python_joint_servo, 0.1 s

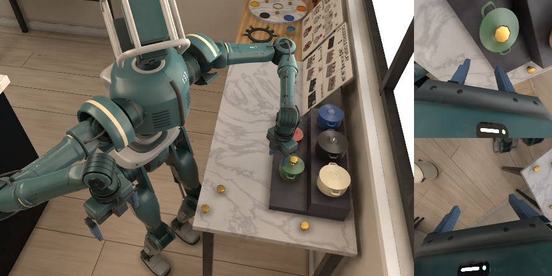R joints 43 92 -9 126 -67 115 -140, 275 -381 380, 0 0 -100, 0 100 0, 110. L joints 85 54 -97 112 83 -80 -50, 420 229 150, 0 0 -100, 95 -31 0, 56. Torso joints 456. Base. Camera 737 -598 1216, -41 52 -75, 78 63 1
right.servo_j([0.749, 1.614, -0.166, 2.196, -1.175, 2.013, -2.445])
right.gripper.move(0.110)
left.servo_j([1.478, 0.947, -1.697, 1.947, 1.441, -1.402, -0.871])
left.gripper.move(0.056)
torso.move(0.456)
base.move(0.000, 0.000, 0.000)

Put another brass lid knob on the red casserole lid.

right.servo_j([0.749, 1.617, -0.168, 2.197, -1.175, 2.010, -2.447])
left.servo_j([1.462, 0.927, -1.690, 1.985, 1.423, -1.408, -0.654])
